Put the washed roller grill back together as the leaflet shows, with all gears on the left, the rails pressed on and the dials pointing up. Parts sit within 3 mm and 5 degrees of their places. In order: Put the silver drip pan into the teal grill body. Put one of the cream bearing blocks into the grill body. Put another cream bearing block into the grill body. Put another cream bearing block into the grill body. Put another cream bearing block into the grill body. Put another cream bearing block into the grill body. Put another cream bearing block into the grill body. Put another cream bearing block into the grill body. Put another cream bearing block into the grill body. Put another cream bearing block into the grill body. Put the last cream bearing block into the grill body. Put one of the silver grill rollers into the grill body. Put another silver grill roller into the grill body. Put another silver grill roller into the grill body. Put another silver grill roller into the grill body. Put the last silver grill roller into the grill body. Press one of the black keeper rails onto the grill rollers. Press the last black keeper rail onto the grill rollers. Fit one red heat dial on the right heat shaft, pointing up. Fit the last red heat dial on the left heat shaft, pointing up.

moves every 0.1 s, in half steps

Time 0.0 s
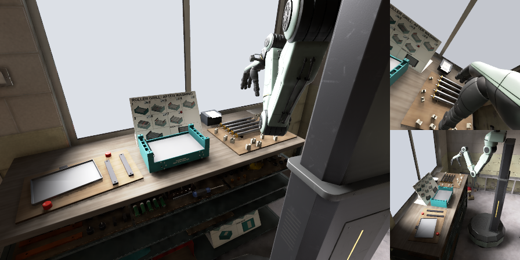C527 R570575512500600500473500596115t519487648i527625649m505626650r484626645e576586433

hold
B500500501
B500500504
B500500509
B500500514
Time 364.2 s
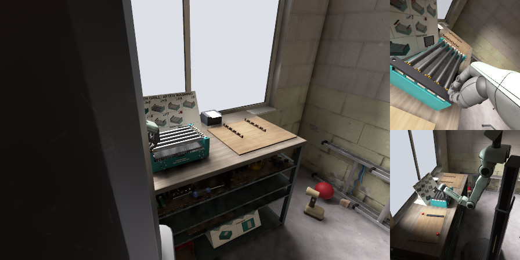C527 R447624452500600500591500542000t520551647i531560649m509559649r486552567e443595357

R495488506
R486486531
R470490559
R464496576
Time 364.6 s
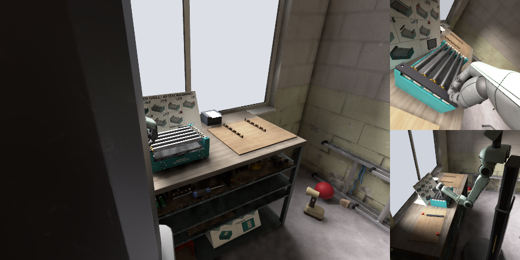C527 R443622459500600499591501542000t520551647i531560649m509559649r486552567e441593364

R465498583
R464498580
R462498575
R461500574
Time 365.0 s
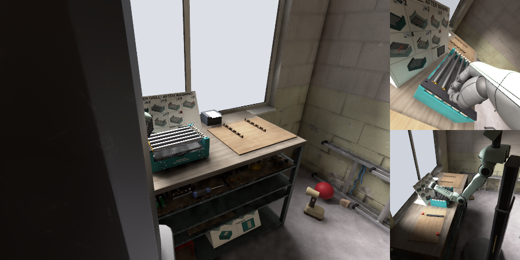C527 R434622477500600499591501542000t520551647i531560649m509559649r486552567e434584380

R460502576
R466506568
R476508555
R490508531
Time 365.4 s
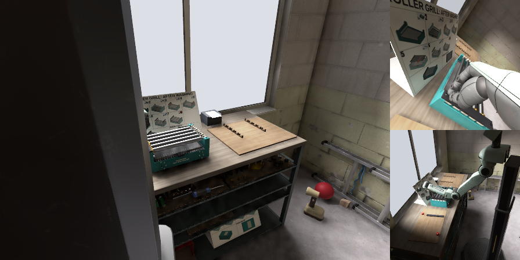C527 R427623492500600498591501542000t520551647i531560649m509559649r486552567e429573394

R498506508
R501508498
R501508498
R500508500
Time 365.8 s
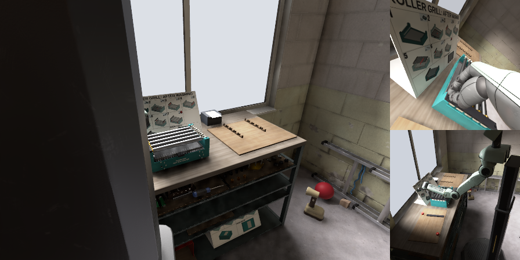C527 R426624493500600499591501542000t520551647i531560649m509559649r486552567e429573394

R499512502
R499514502
R499518502
R499520502
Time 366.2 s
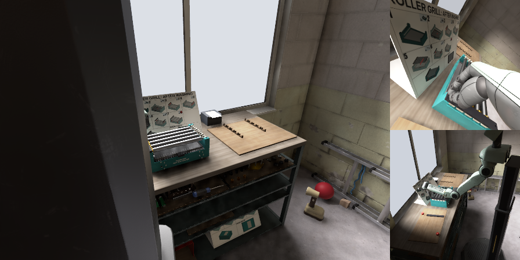C527 R426624493500600500591500542000t520551647i530560649m509559649r486552567e429573394

R499522502
R499524502
R499526502
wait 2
R499522502t502518493i498493497m498494496r500500501
R499518502t501503498i500505500m499505499r500498505
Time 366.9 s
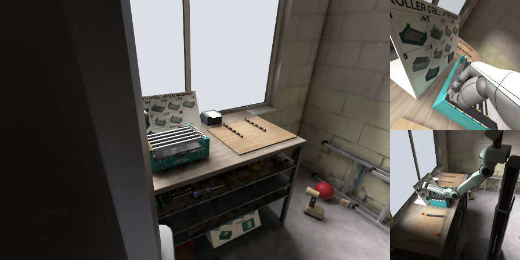C527 R426624493499600500591500542000t520551647i530560649m509559649r486552567e429573394

R500510500t500485501i502515501m500515501r500497508
R501502498t500478502i501521501m501521502r500499506
R503494495t500478502i501521501m500517501r500499507
R505486489i499512500m499510500r500499505
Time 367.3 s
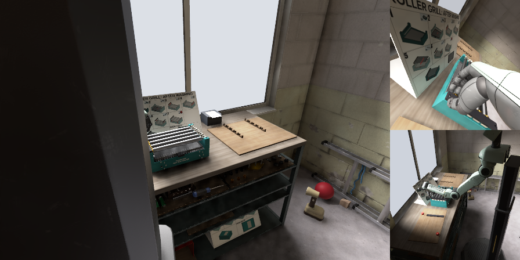C527 R426624493500600499591501542029t519532649i531580650m509580650r486549576e429573394

R514488471t500497500i499504500m499503500
R524496454i500500501
R527500448t500501500i500499500
R525500448i500499500
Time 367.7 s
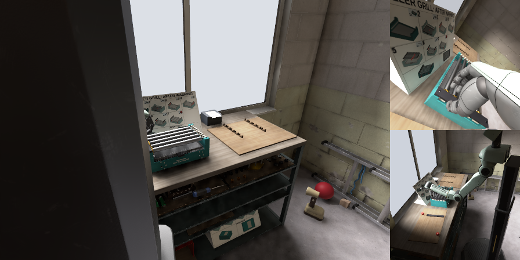C527 R431622484499600500591501542035t519529649i531583650m508583650r486548579e432580386

R522500444
R519502445
R514508460
R510512478
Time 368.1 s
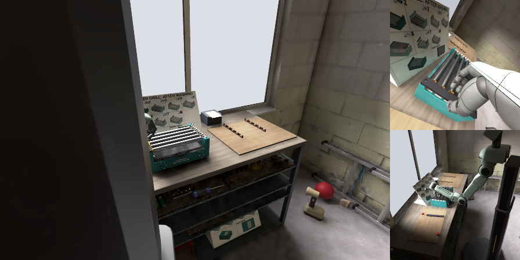C527 R435623473499600500591501542034t519529649i531583650m508583650r486548579e436587376

R503512493
R500510500
hold
hold
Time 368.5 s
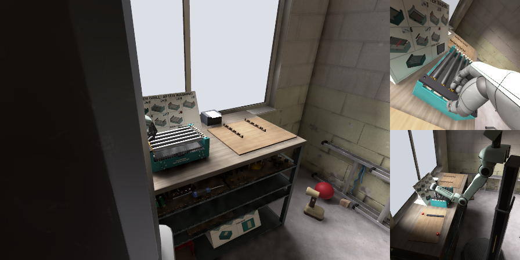C527 R436625472500600499591501542034t519529649i531583650m508583650r486548579e436587375

R500500500
hold
hold
hold
R502504501
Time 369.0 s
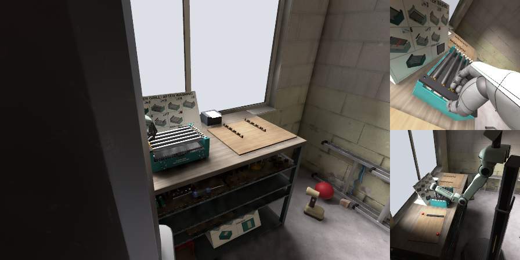C527 R436625472500600499591501542034t519529649i531583650m508583650r486548579e436587375

R501510503
R501512503
R502510501
R502506501
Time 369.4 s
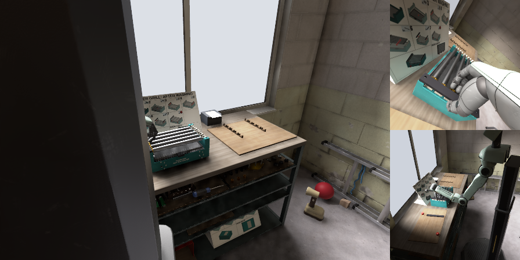C527 R436627473500600499591500542034t519529649i531583650m508582649r486548579e436587375

Rm501501501
hold
hold
hold
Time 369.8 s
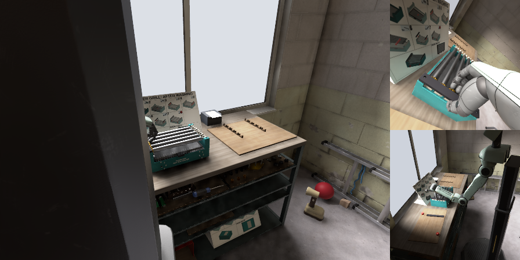C527 R436627473500600499591500542034t519529649i531583650m508581649r486548579e436587375

Rt500501500i500498500m500500501
Rt500505500i500495500m500496501
Ri500495500
Rt500504500i500495500m500495500
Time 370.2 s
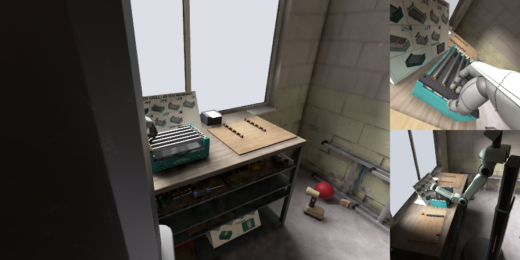C527 R437627473500600500591500542027t519533649i531579650m508579650r486548579e436587375

Rt500499500i500495500m500495500
Rt500499500i500495500m500495500
Ri500499500m500496500
Rt500503499i500498499m501500500
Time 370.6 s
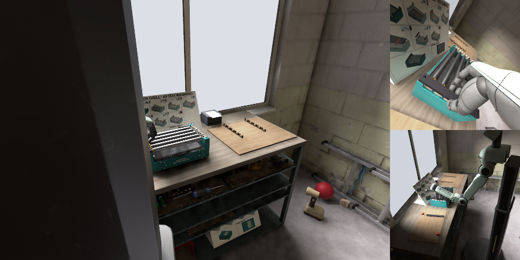C527 R437627473500600500591500542023t519532649i531575650m508574650r486548579e436587375

Rt501509498i499496498m500498499r500501498
Rt501514497i499493498m500495498r500500496
R497504501t501515497i499492498m500494498
Ri499491498r500500497
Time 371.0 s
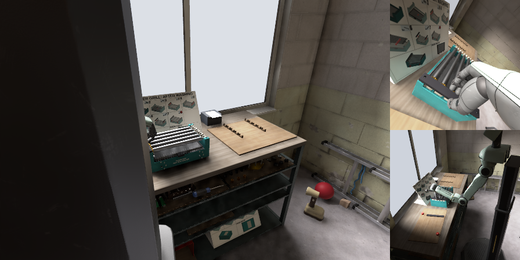C527 R436627473500600500591500542019t519535648i531574650m508574649r486548576e436587375

Rr500500497
Rm499494498r500501497
Rr500501497
Rr500501497
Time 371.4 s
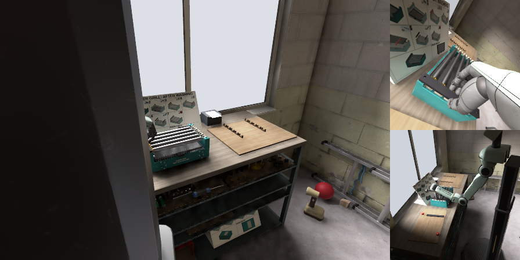C527 R436627473500600500591500542019t519535649i531574650m508574649r486549572e436587375

hold
R499500502r500501497
R499498502
R499496502
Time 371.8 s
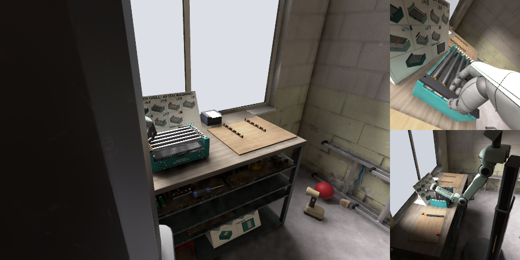C527 R436627473500600499591501542019t519535649i531574650m508574649r486550568e436587375

Rr500501499
R499494502
hold
hold
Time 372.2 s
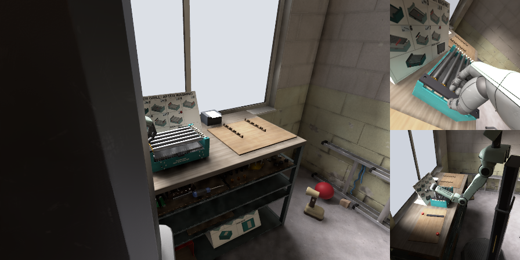C527 R436626473500600499591501542019t519535649i531574650m508574649r486551568e436587375

Rt502510497i499494498m500495498
Rt501503499i500498499m500498499
Rt500499500i500501500m500501500
hold
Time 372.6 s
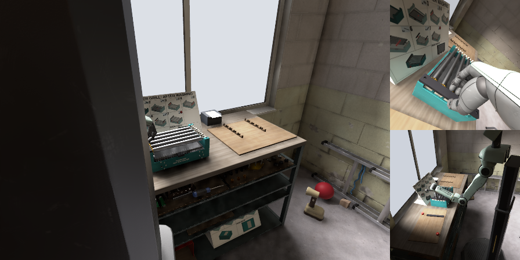C527 R436626473500600500591501542022t519534649i531574650m508575650r486551568e436587376

R500498500i500501500m500501500
Rt500499500i500502500m500502500
Rt500497500i500503500m500503500
Rt500494500i500508500m500507500r500499503
Rt500494500i500508500m500508500r500498507
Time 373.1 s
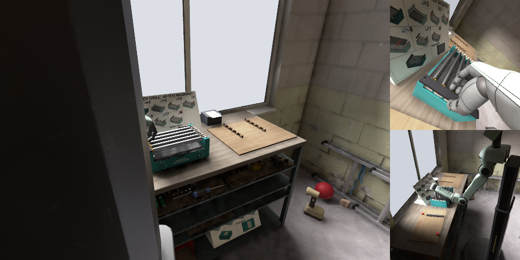C527 R436626473500600500591501542029t519531649i531579650m508579650r486551568e436587376

Ri500506500r500497508
Rt501499500r500499507
Rr500500505
Rr500500503
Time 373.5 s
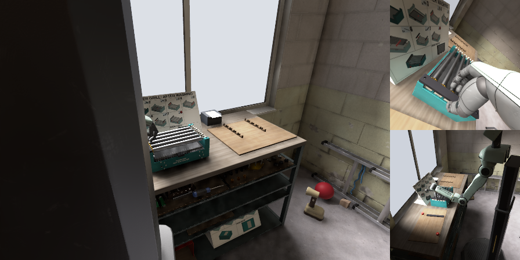C527 R436626473500600499591501542038t519527649i531585650m508584650r486549578e436587376

hold
hold
R500494500
R499486502
R497478501
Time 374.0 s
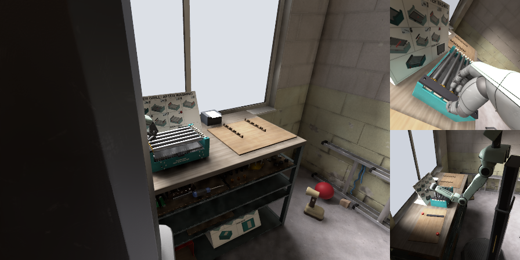C527 R436624473500600500591501542038t519528649i531585650m508585650r486548579e436587376

R493478497
R471484482500498500500
R446492468500496500500
R434496462500494500500
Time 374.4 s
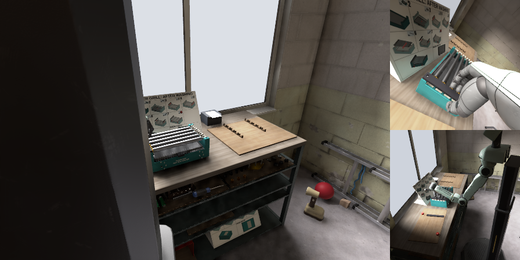C527 R430621469499600500590501543038t520528649i531585650m508585650r486548579e434587374

R429500462
R430512460500496500500
R434526458498494499500
R439540460
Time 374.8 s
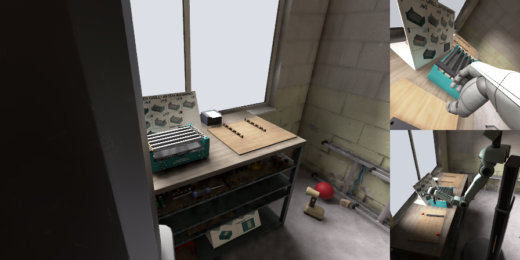C527 R414624460500600500588500547038t520528649i531585650m508585650r486548579e429589369

R444548465499496502500
R445550467499496502500
R446548470499496502500
R455548474
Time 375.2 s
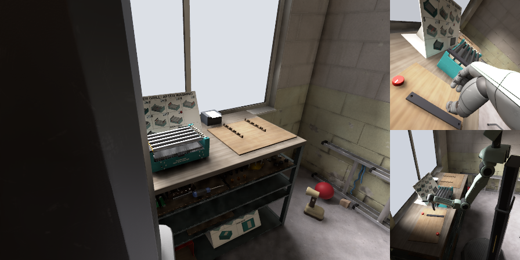C527 R402634453500600500587500549038t520528649i531585650m508585650r486548579e427590364

R467548480
R483546490499498502500
R492540498
R498530499
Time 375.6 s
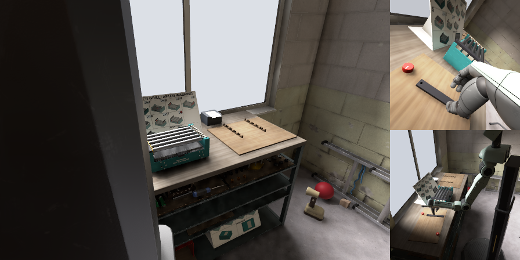C527 R397645450500600499587501550038t520528649i531585650m508585650r486548579e426590362

R500520500
R500512500
hold
hold
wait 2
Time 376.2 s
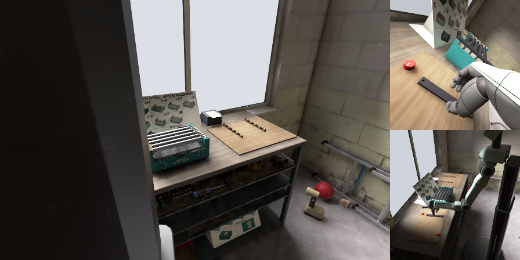C527 R397648450499600499586501550038t520528649i531585650m508585650r486548579e426590362

R500504500
R502510501
R502516501
R502520501
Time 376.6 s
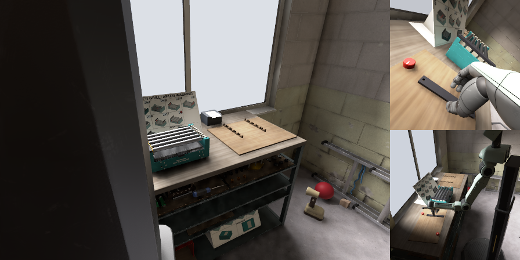C527 R397650450499600499586501550038t520528649i531585650m508585650r486548579e426590362

R502520501
R502520501
R500514500
R500508500
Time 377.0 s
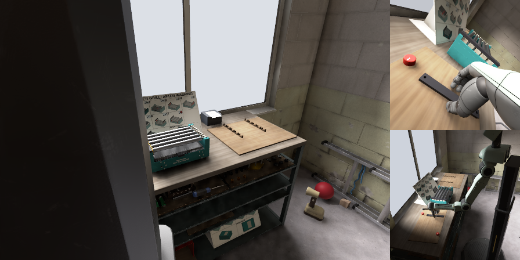C527 R397654450499600499586501550038t520528649i531585650m508585650r486548579e426590362

R500506500
R500506500
R498508499
R498510499
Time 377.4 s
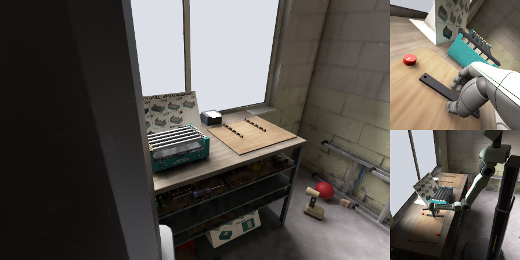C527 R397655450499600500587501550038t519528649i531585650m508585650r486548579e426590363

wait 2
Rt500503500i500496500m500497500
Rt500504500i500495500m500496500
Rt500505500m500496500
Rt500505500i500494500m500496500
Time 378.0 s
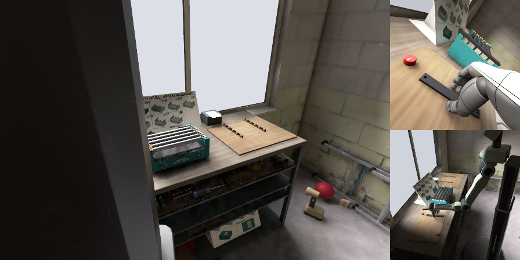C527 R397655450499600500587501550033t519529649i531583650m508581650r486548579e426590363

R501510498t501505500i500494500m501496500
Rt501506500i500494500m501496500
Rt501506499i500493499m500495500
R499510497498500499500t500505500i500492499m500495500
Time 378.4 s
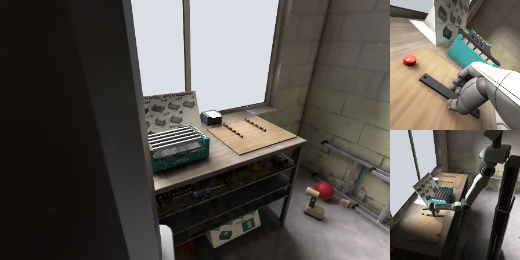C527 R397654450499600500587500550024t519534649i531579651m508576650r486548579e426590362

R498508499t500501500i500492499m499500500
R498502499i500499500m500499500
R499498497t501506499i499498499m500496499r500500499
R501494498t501513497i498495498m500493498r500500497
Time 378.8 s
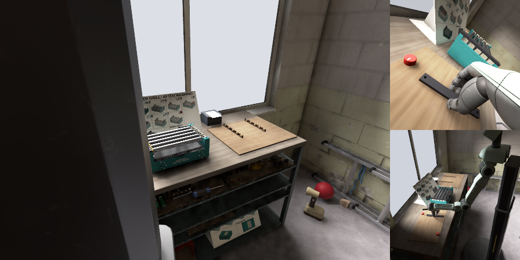C527 R397654450500600499587501550021t519534649i531575650m508575650r486548579e426590362

R500490500t502516495i499493498m499493497r500500496
R500488500i499493498
R499488502t501516496i499491498m500492497r500500497
R501488503r500500497
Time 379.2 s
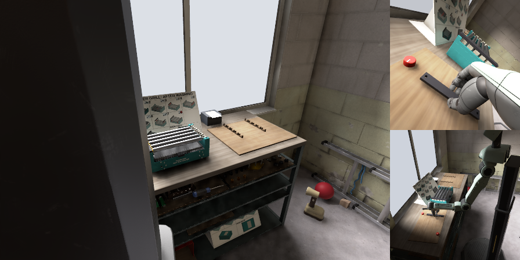C527 R397652450500600499587501550019t520536648i531574650m508574650r486548575e426590362

R501490503t501516496r500501497
Rr500501497
R500498500
Rr500501497
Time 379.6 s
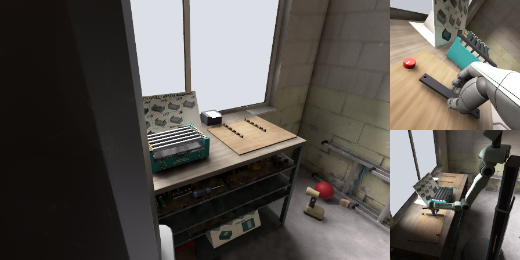C527 R397651450500600499587501550019t519536649i531573650m509574650r486549571e426590363

hold
hold
R502488501r500502498
R505474503
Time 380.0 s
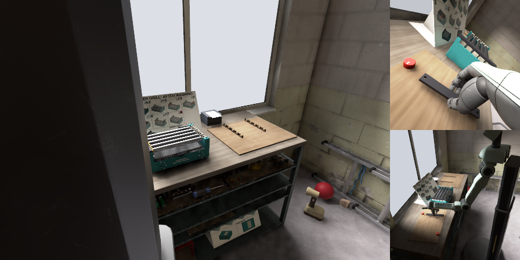C527 R397650451500600499587501550019t519536649i531573650m509574650r486551568e426590363

R511460505
R516450508500502500500
R518446509
R517444506
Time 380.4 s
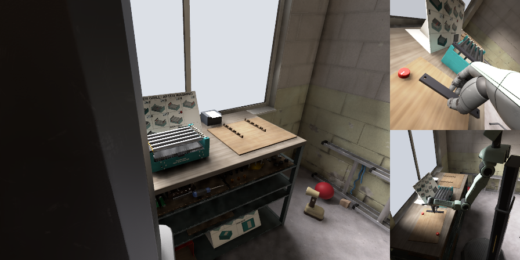C527 R400639452499600500587501549019t519536649i531573650m509574650r486552567e427590363

R515446505
R518448509500502500500
R526452515
R534458521500502500500
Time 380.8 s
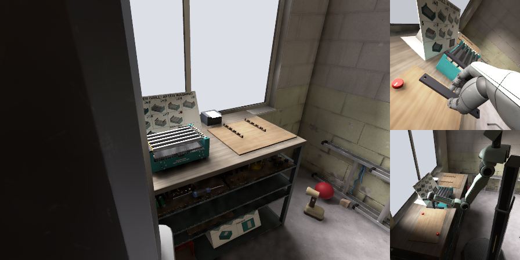C527 R405627454499600500587501549019t519536649i531573650m509574650r486552567e427590365

R544466525500502500500
R552474525500504500500
R559482525
R560488528500502500500
